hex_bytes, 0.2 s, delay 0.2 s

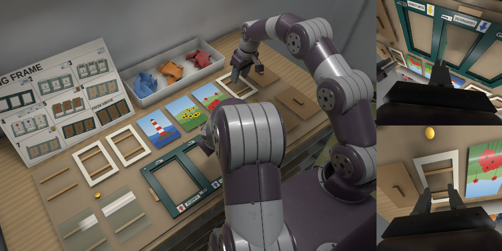R 187 783 879, -8 99 11, -81 0 -58, 42. L 67 731 521, 5 88 48, -77 34 -54, 1. Base. Camera 849, -1 78 63, 100 2 0

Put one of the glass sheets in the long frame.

8008008008008008008E583A7F480980E8127F3FF5800800800
